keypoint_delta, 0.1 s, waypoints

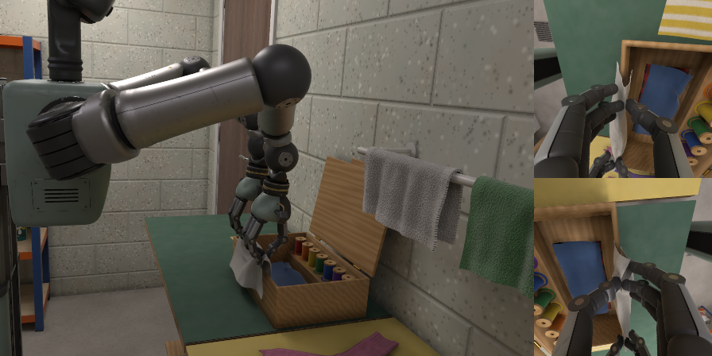R 15 387 1026, -11 99 1, -94 -10 -33, 0, tips 0 -10 145, 23 17 146, 0 5 139, -23 16 146. L -31 387 1182, -11 99 -9, 94 14 32, 0, tips 0 11 145, 23 -16 147, 0 -5 142, -23 -17 147. Base. Camera 527, 1 20 98, 100 -6 0

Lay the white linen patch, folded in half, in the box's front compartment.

R505508501501500501492499498t500504498i500500500m500494497r500501500 L498506498509502506500502503t500495497i500500500m500507497r500501500 B500500500
